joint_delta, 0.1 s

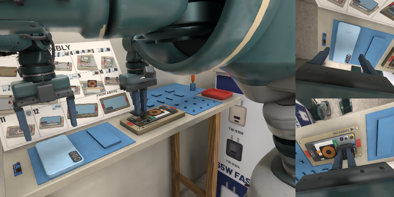R joints 72 2 -83 94 -107 97 89, 367 78 47, 0 0 -100, -2 100 0, 14. L joints 86 79 -92 122 -94 86 43, 362 341 74, 0 0 -100, 1 -100 0, 92. Torso joints 380. Base. Camera -116 395 271, 77 -56 -31, -60 -80 -6

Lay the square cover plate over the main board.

R497489496494496497506495
